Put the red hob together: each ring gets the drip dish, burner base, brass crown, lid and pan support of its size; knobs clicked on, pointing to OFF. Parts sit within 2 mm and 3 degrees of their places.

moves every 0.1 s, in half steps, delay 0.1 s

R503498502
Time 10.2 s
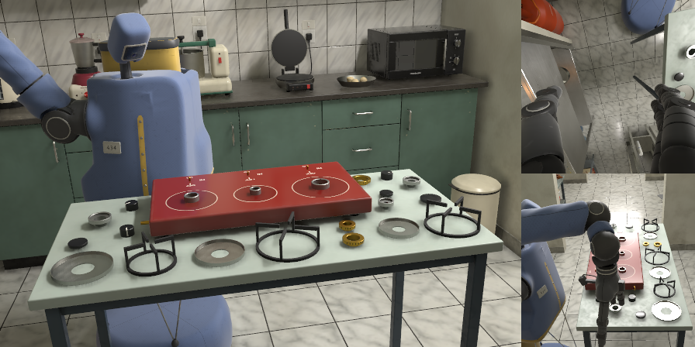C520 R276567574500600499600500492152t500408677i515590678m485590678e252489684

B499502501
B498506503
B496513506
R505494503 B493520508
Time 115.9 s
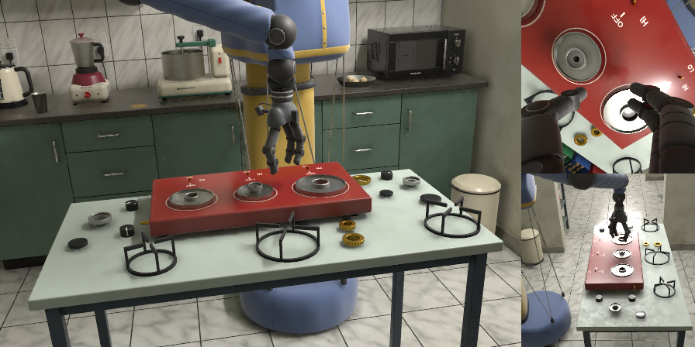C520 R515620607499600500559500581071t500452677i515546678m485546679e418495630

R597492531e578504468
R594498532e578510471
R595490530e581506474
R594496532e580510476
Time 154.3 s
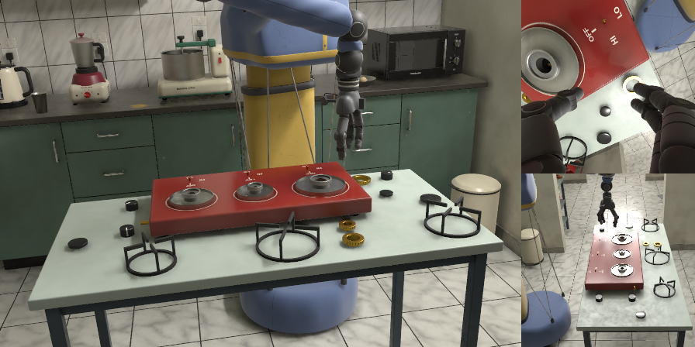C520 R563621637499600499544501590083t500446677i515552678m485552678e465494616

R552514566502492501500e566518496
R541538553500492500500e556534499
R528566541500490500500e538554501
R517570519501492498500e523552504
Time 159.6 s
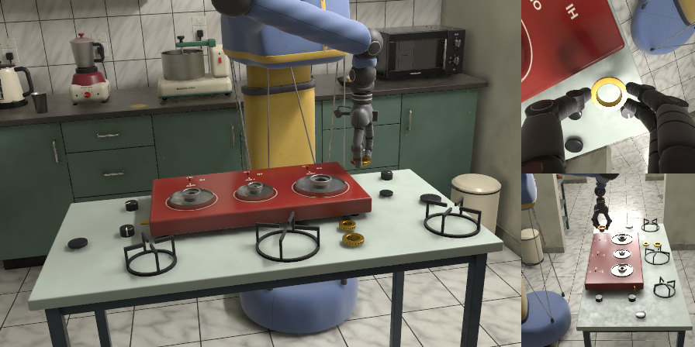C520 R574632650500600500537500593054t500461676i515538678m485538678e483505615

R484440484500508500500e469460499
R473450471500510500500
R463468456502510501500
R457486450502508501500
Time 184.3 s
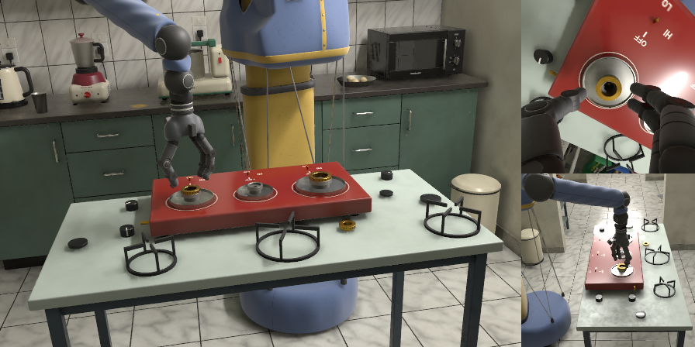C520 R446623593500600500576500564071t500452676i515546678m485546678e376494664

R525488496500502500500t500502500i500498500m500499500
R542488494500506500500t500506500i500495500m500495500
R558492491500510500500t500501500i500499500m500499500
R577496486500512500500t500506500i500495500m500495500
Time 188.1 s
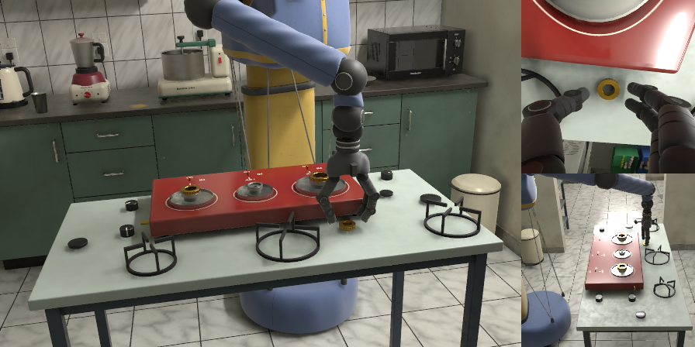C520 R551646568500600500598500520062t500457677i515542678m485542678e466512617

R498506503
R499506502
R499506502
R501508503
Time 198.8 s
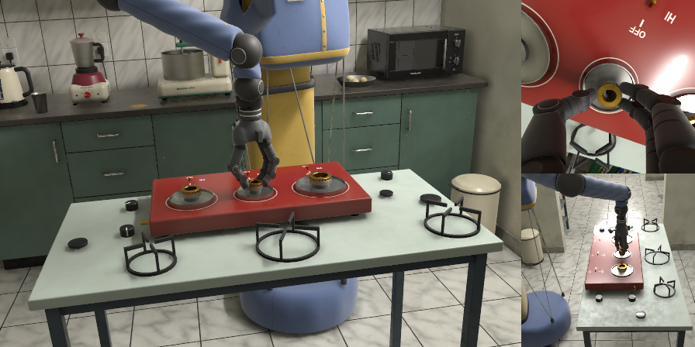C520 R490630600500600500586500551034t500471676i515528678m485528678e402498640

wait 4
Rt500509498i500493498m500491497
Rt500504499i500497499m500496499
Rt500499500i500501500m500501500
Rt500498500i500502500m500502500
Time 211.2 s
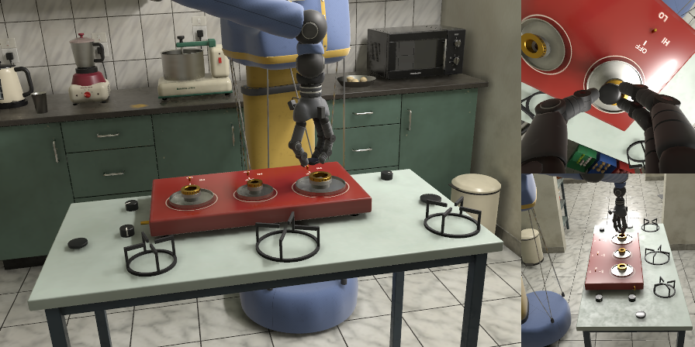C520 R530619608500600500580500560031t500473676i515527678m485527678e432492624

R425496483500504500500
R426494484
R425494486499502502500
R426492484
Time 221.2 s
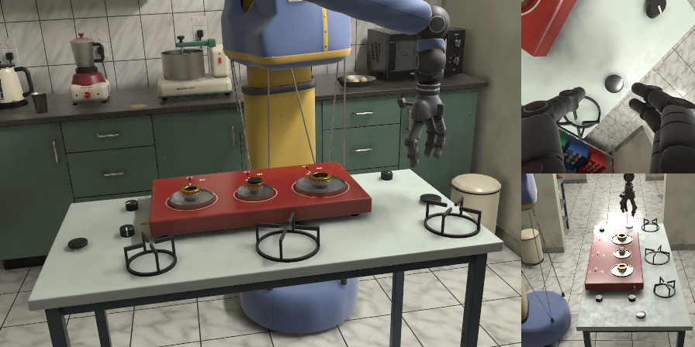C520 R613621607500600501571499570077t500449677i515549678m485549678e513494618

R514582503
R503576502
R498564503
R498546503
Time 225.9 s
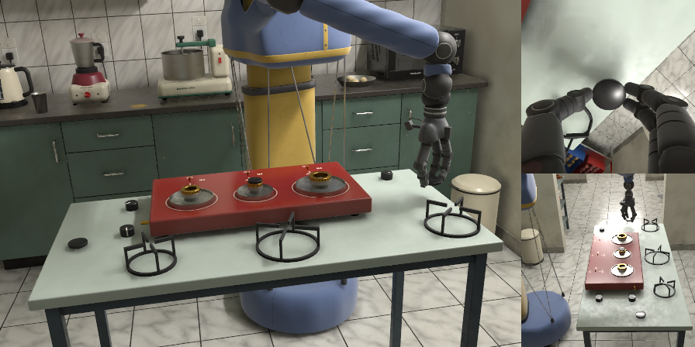C520 R617634607501600500571500571051t500463676i515536678m485537678e518504619

R480434503502504501500e477466492
R464444503500504500500e460470489
R446462502500504500500
R436480501501504503500
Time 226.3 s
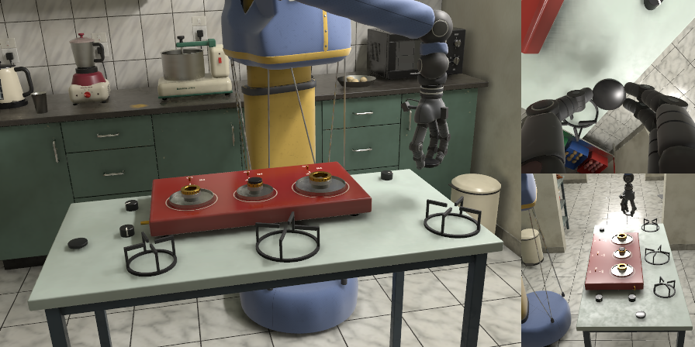C520 R612621607501600500573500569051t500463676i515536678m485537678e511495617

R430496502501504503500
R432496503500504500500
R429496504500506500500
R429496504e435496493
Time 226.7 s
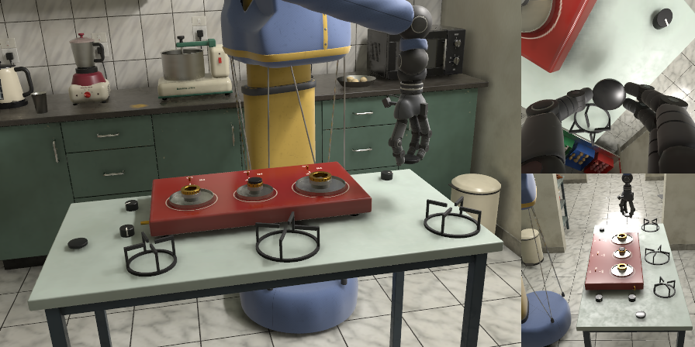C520 R598619607500600500575500567051t500463676i515536678m485537678e497493615

R430496502502504501500e438492495
R433494501502504501500
R433494501502506501500
R432502503
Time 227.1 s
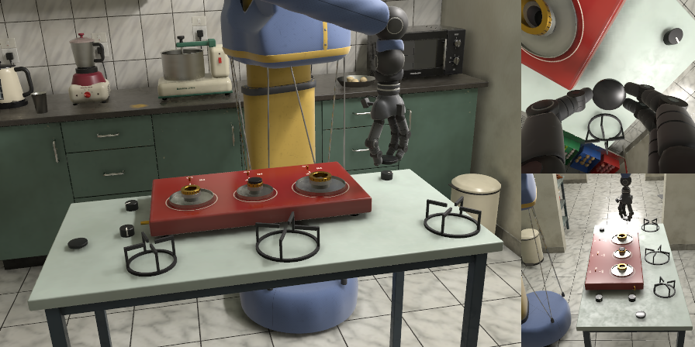C520 R583619607501600500577500564051t500463676i515536678m485537678e483491615

R431500500499504502500
R433498501499504502500
R433498501500506500500
R431496500e432496507
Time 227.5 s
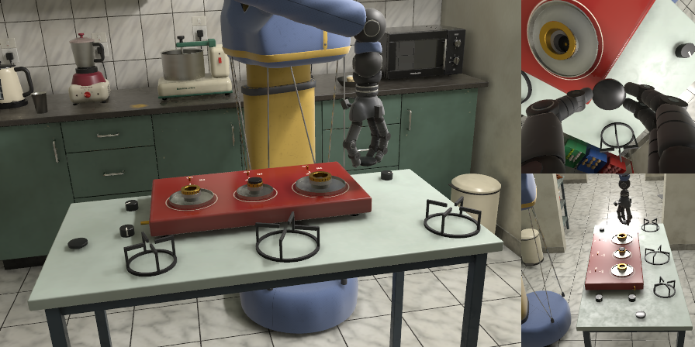C520 R568619607500600500579500561051t500463676i515536678m485537678e469492615

R430496502502504501500e434492507
R431494505502504501500
R430496507
R433498506
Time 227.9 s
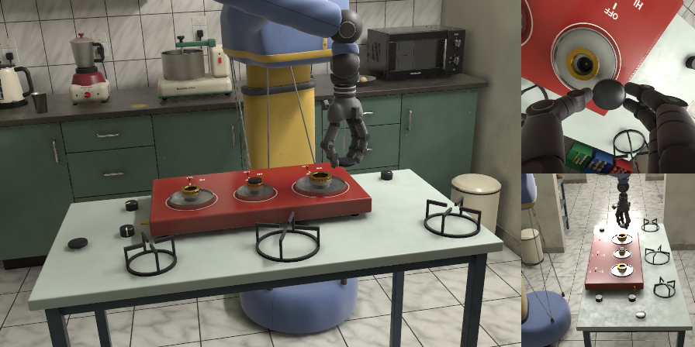C520 R553619607500600500581499559051t500463676i515536678m485537678e454491618

R441506503
R452514503
R471518502
R485520503499502502500
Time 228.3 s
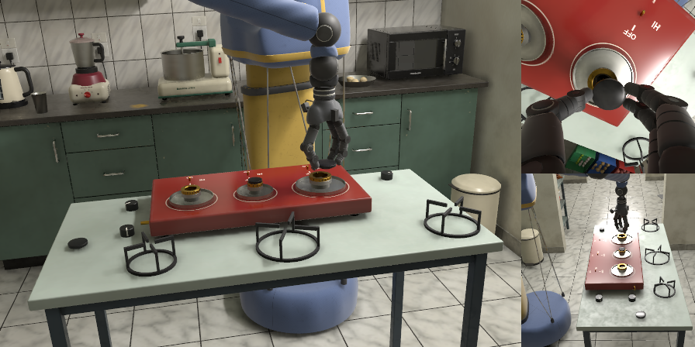C520 R541621608501600501581499559051t500463676i515536678m485537678e442492621

R496516503
R501508503e500506500
R501500503e501498498
hold
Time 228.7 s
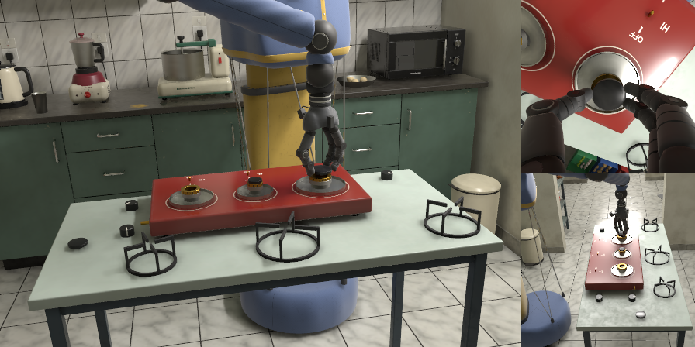C520 R538625608500600500582500558051t500463676i515536678m485537678e441494621

hold
hold
hold
R499498502
R497498501
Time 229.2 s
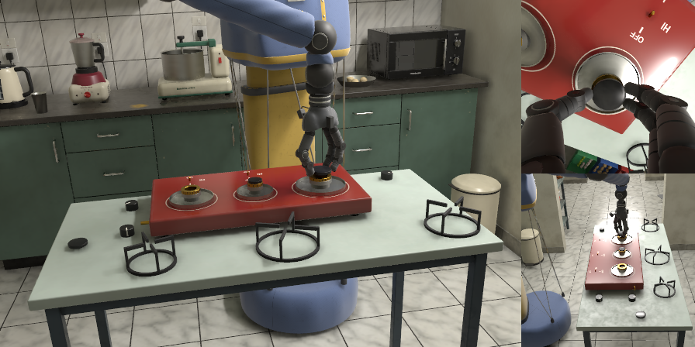C520 R538625608500600500582500558051t500463676i515536678m485537678e442493621

R497498501
R499500502
R499502502i500495500m500490498
R501502503
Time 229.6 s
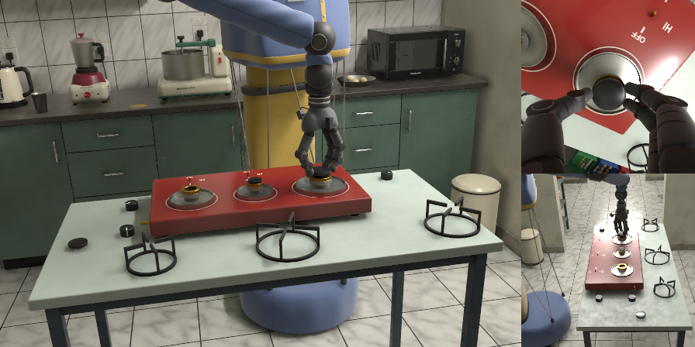C520 R537626608500600500582500558051t500463676i515536678m485537678e441494621

hold
hold
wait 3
R500496504
hold
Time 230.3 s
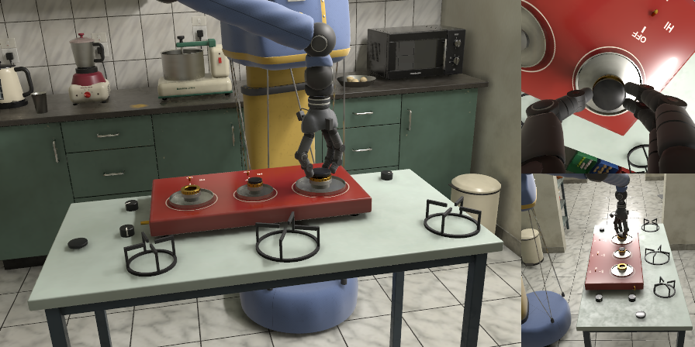C520 R537627608500600500582500558051t500463676i515536678m485537678e441494621

R502496505
hold
hold
R501498503
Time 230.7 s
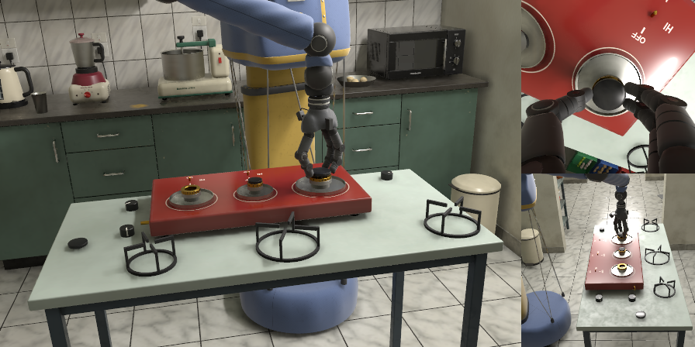C520 R537627608500600500582500558051t500463676i515536678m485537678e441494621

hold
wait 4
R501498503
R502500501
R502502501
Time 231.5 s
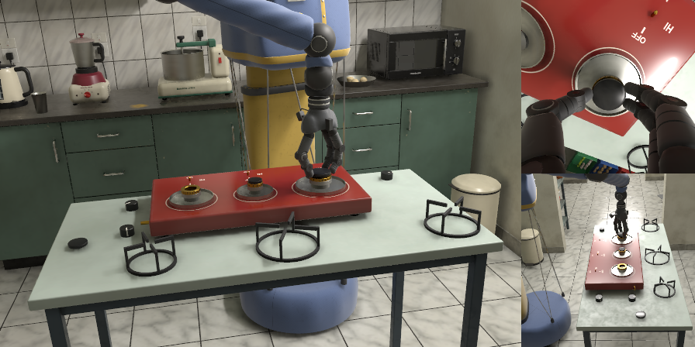C520 R537627608500600500582500558051t500463676i515536678m485537678e441494621

R501502503
R501502503
R501500503
R501500503
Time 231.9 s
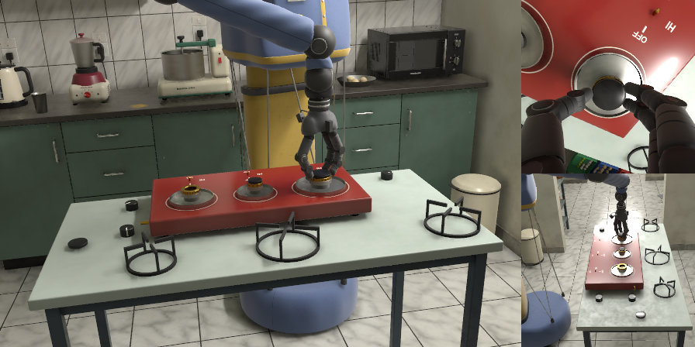C520 R537628608500600500582500558051t500463676i515536678m485537678e441495621

R501496503
hold
hold
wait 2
Rt500509499i500494498
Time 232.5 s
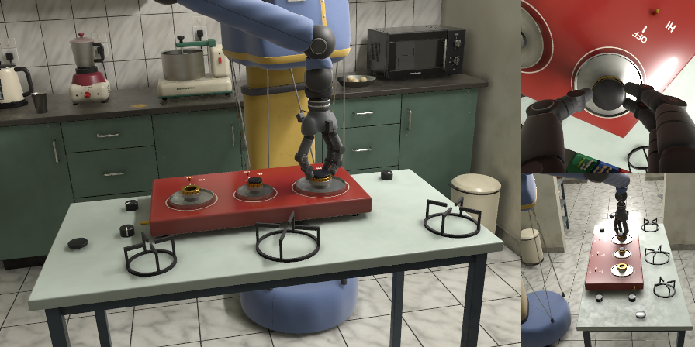C520 R537628608500600500582500558051t500463676i515536678m485537678e441495621

Rt500505499i500497499m500495499
Rt500501500i500499500m500499500
Rt500499499i500502500m500501500
Rt500498500i500503500m500503500
Rt500497500i500504500m500504500
Rt500493500i500508500m500507500
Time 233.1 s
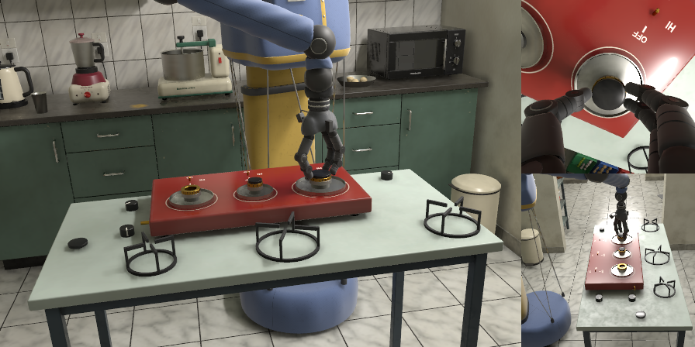C520 R537628608500600500582500558056t500460676i515538678m485539678e441495621

Rt500489500i500511500m500510500
Rm500508500
hold
hold
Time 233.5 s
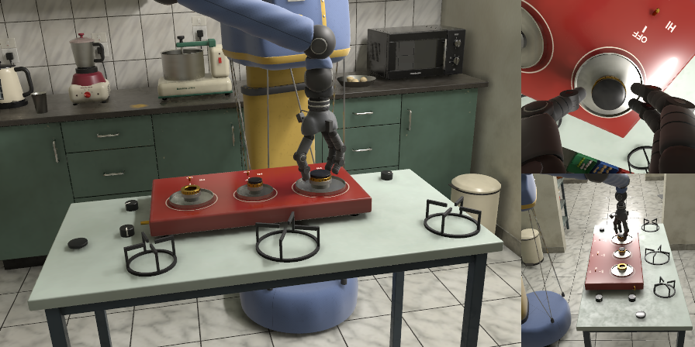C520 R537628608500600500582500558074t500451676i515548678m485548678e441495621

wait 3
R501494503
R501488503
R501480503
R501470503
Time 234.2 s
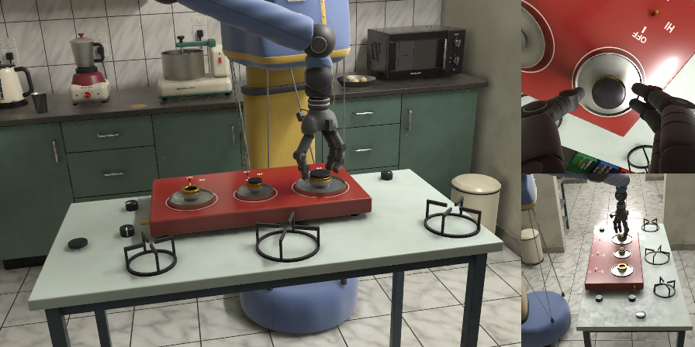C520 R537627608500600500582500558077t500449676i515549678m485549678e441495621

R501462503
R500466504
hold
R501494503
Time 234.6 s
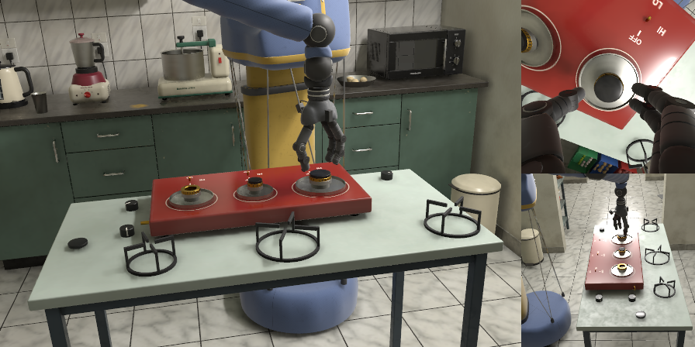C520 R537620608500600500582500558077t500449676i515549678m485549678e440492621

hold
hold
R493490501t500501500i500499500m500499500
R481482496t500504500i500497500m500497500
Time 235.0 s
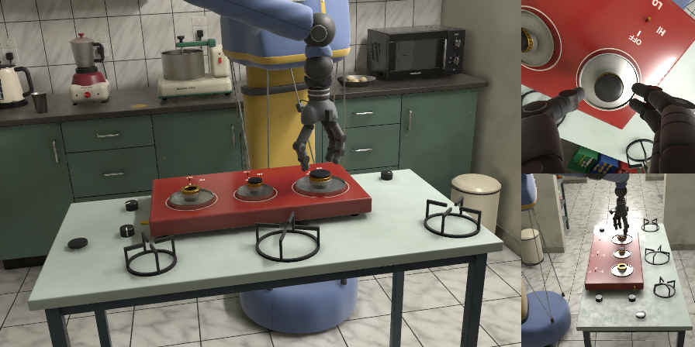C520 R537620608500600500582500558077t500449676i515549678m485549678e440491621

R464484491
R448492487e452496517
R431496480t500506500i500495500m500495500e437494522
R420494476t500501500i500499500m500499500e427496528
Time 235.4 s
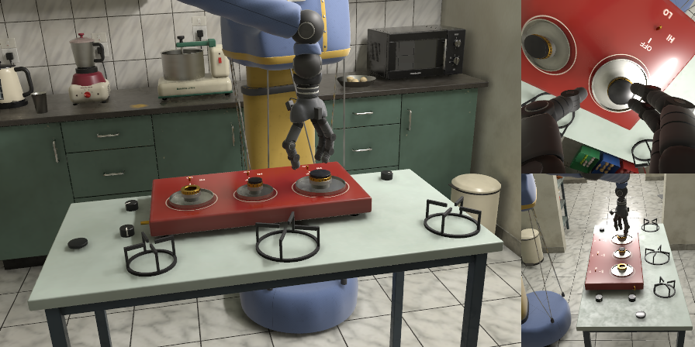C520 R528618606500600500582500558071t500453676i515547678m485547678e432490624

R413494474t500505500i500496500m500496500e425496531
R412496476t500498500i500499500m500499500
R413494474i500499500m500500501
R413496474i500501500m500501500
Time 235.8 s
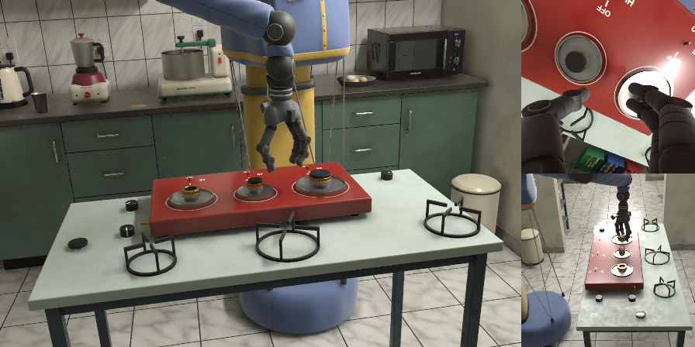C520 R512618601500600500582500558064t500456676i515544678m485544678e418489631

R412498473t500499500e438502536
R410500472e438500536
R411498471e443502537
R413496472e448500535
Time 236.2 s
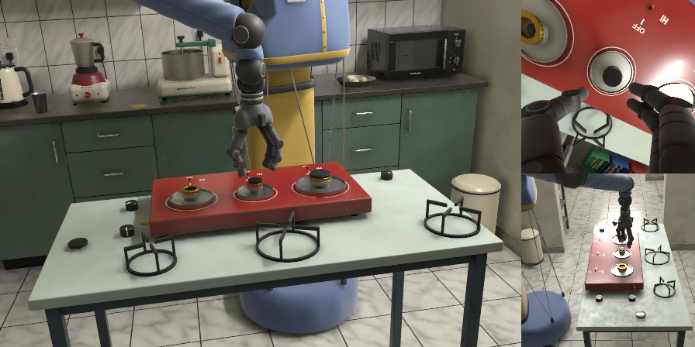C520 R490618594500600501582499558068t500454676i515544678m485544678e404489639

R415502475e451506534
R415496475e453504535
R415498475e459504532
R414498473e459506532
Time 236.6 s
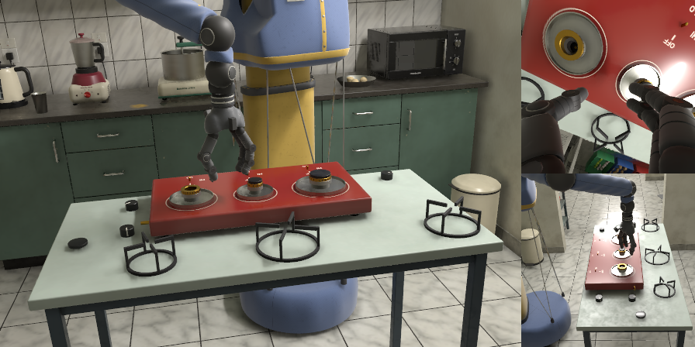C520 R471619588500600501582499558068t500454676i515544678m485545678e393489647

R415494471497498501500e465502531
R413498472e467504530
R412496473e471502527
R412494473e475504525
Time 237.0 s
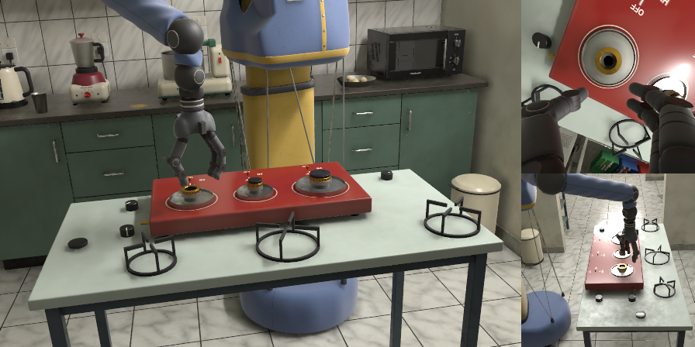C520 R452619582500600500581500559068t500454676i515544678m485545678e385489654

R410494472
R410498472
R411496471
R413494472
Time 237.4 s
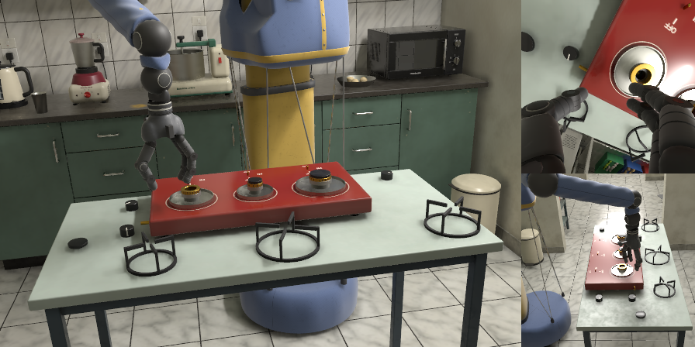C520 R433618576500600500581500559068t500454676i515544678m485545678e379490660

R416496474
R415498475
R417496476
R415496475e502498501
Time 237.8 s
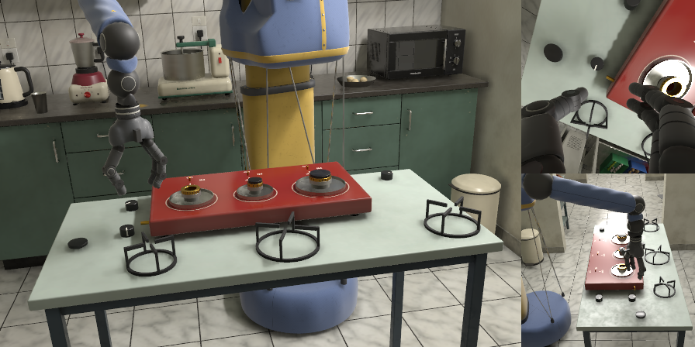C520 R417618571501600500581500559068t500454676i515544678m485545678e376491664

R411494475
R411492475
R411494475
R414498473
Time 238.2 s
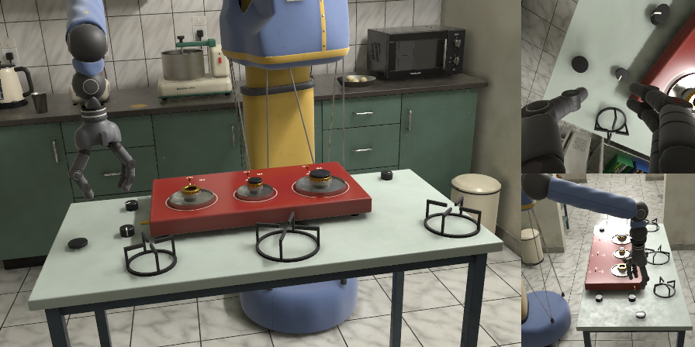C520 R395618565501600500581499559068t500454676i515544678m485545678e375491665

R418510475
R426526477e529510468
R451554484
R477574492
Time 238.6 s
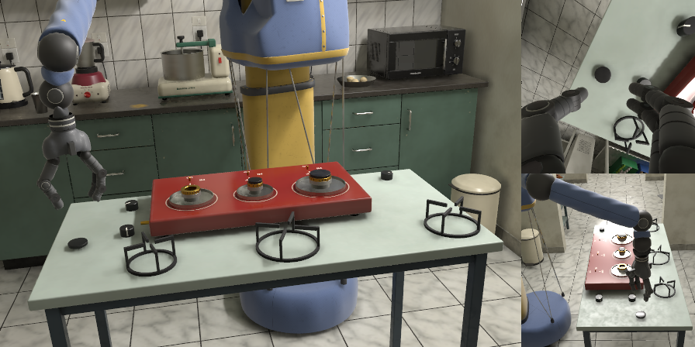C520 R378623559501600500581499559068t500454676i515544678m485545678e378493662

R493582501
R498572503
R502558505
R504542505e520540481
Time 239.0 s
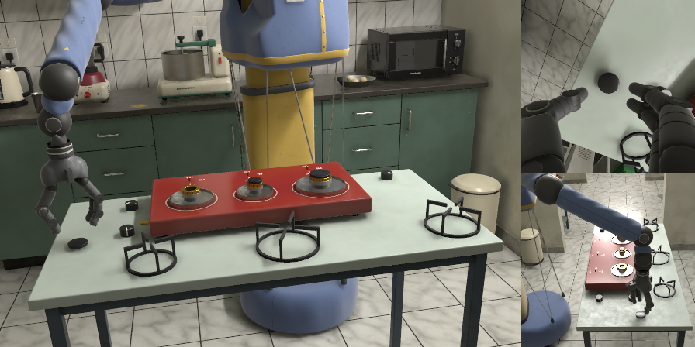C520 R376639558500600500581500559068t500454676i515544678m485545678e383499657

R503524504
R500514504
hold
R503498504
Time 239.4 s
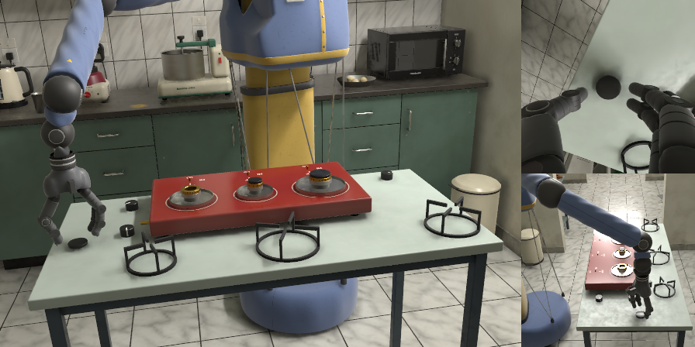C520 R376645559500600500581500559068t500454676i515544678m485545678e384503656

hold
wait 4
R502494505
hold
hold
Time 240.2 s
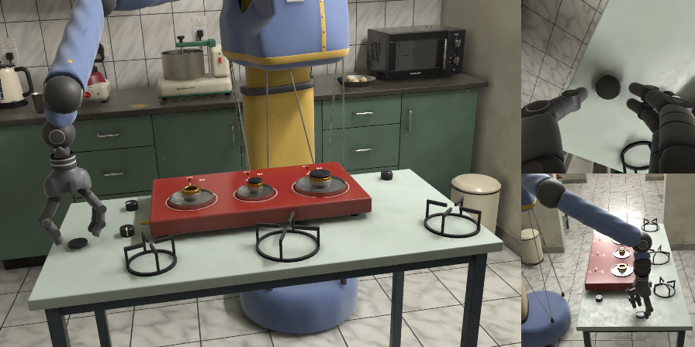C520 R376645559500600500581500559068t500454676i515544678m485545678e384503656

hold
R501498503
R498502503
R495504504
R496506507
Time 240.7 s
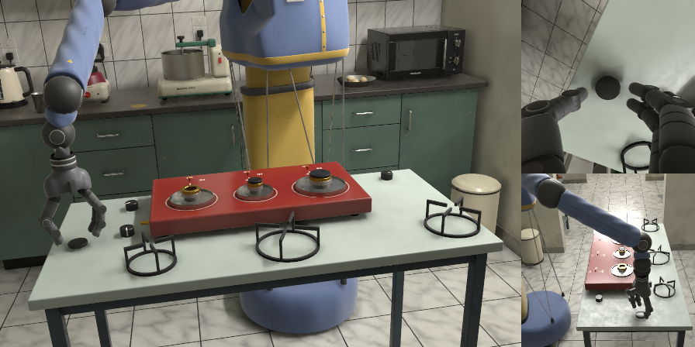C520 R376646559500600500581500559068t500454676i515544678m485545678e384504656

R498506508
R499506506
R498506503
R499506502
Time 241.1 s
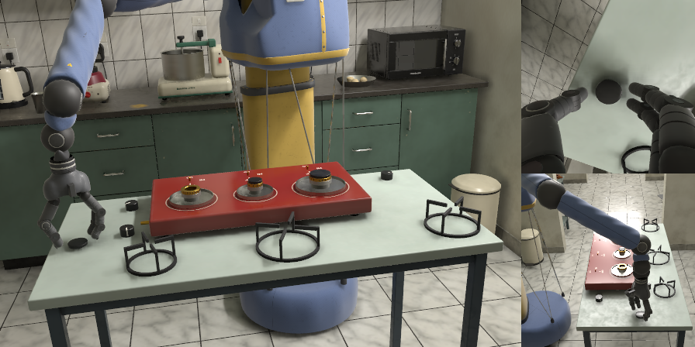C520 R375648559500600500581500559068t500454676i515544678m485545678e384505656

R501506503
R503506504
R503506504
R501506503
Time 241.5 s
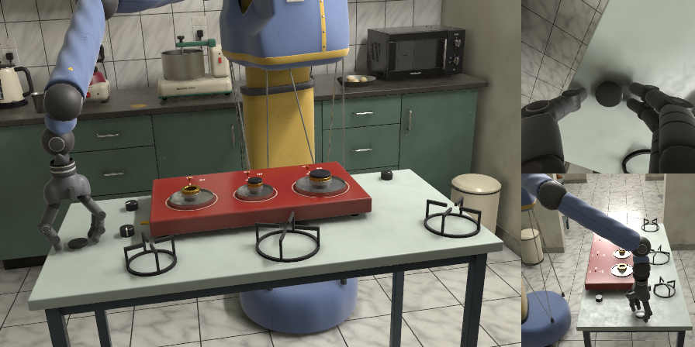C520 R375650559500600500581500559068t500454676i515544678m485545678e385506655

R501496503
hold
hold
hold
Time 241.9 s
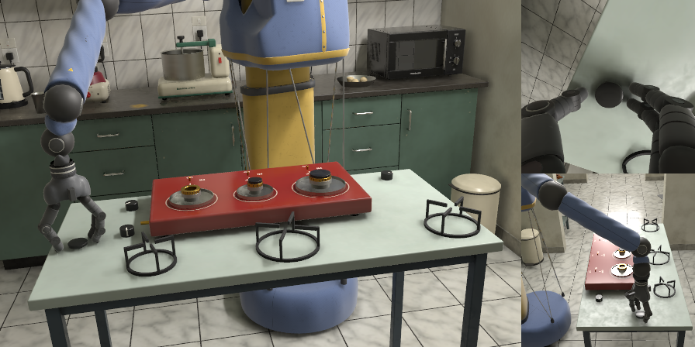C520 R375651559500600500581500559068t500454676i515545678m485545678e385506655

hold
hold
Rt500504500i500496500m500496500
Rt500512500i500488500m500488500
R503498504t500512500m500488500
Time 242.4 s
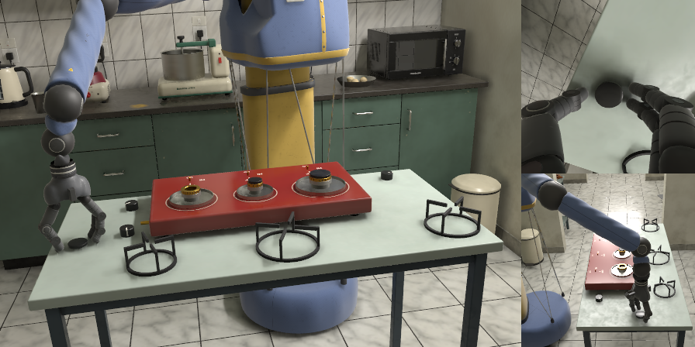C520 R375650559500600500581500559064t500456676i515543678m485543678e385506655

Rt500512500i500488500m500488500
Rt500511500i500488500m500489500
Rt500501500i500499500m500499500
Rt500504498i500499499m500496499
